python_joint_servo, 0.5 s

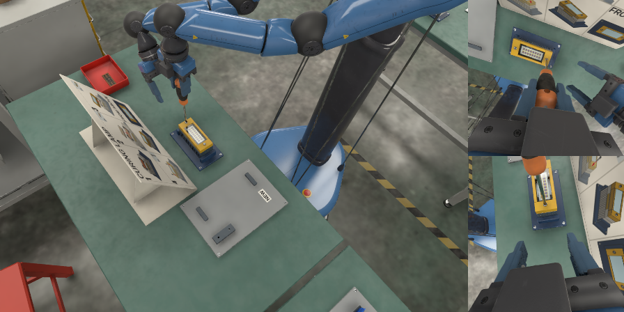R joints 26 21 67 32 -103 -113, 512 -296 952, 0 57 -82, 100 0 0, 68. L joints -44 48 49 0 -99 50, 521 -204 1075, -1 2 -100, 11 -99 -2, 31. Torso joints 845. Base. Camera 844 347 1824, -35 -34 -88, -76 65 5
right.servo_j([0.450, 0.363, 1.174, 0.558, -1.792, -1.965])
right.gripper.move(0.068)
left.servo_j([-0.761, 0.838, 0.864, -0.005, -1.723, 0.874])
left.gripper.move(0.031)
torso.move(0.845)
base.move(0.000, 0.000, 0.000)

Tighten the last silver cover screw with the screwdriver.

right.servo_j([0.450, 0.365, 1.170, 0.558, -1.791, -1.965])
left.servo_j([-0.761, 0.828, 0.875, -0.004, -1.718, 0.705])
left.gripper.move(0.000)
